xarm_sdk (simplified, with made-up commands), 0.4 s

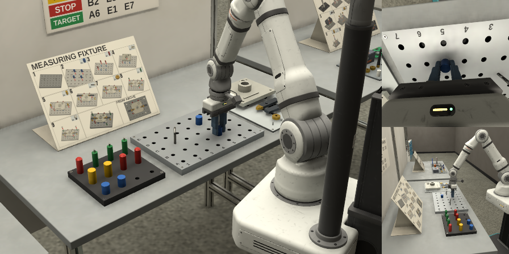R 455 -222 40, 0 0 -100, 26 97 0, 23. Camera -390 1185 949, 49 -72 -48, -83 -56 0
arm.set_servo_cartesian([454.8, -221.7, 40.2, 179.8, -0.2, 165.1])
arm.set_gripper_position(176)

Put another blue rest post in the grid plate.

arm.set_servo_cartesian([454.9, -221.7, 36.0, 179.9, -0.4, 165.1])
arm.set_gripper_position(276)
